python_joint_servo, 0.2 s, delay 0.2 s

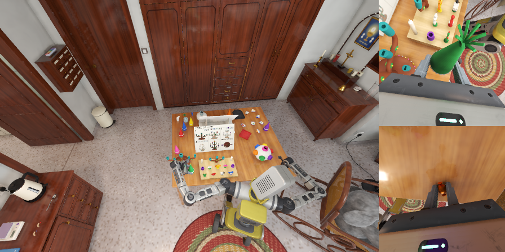R joints 80 56 -83 102 -96 90 3, 446 -262 15, 0 0 -100, 69 -72 0, 21. L joints 75 136 -75 94 -41 100 -98, 122 531 168, 29 -54 -79, -88 -47 0, 52. Torso joints 301. Base. Camera -434 285 1517, 59 25 -77, 33 -94 -4
right.servo_j([1.401, 0.969, -1.449, 1.782, -1.668, 1.570, 0.046])
right.gripper.move(0.021)
left.servo_j([1.316, 2.378, -1.316, 1.637, -0.722, 1.754, -1.705])
left.gripper.move(0.052)
torso.move(0.301)
base.move(0.000, 0.000, 0.000)

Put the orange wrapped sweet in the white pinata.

right.servo_j([1.476, 0.940, -1.406, 1.764, -1.608, 1.669, 0.079])
right.gripper.move(0.017)
left.servo_j([1.316, 2.378, -1.316, 1.636, -0.722, 1.754, -1.706])
left.gripper.move(0.042)
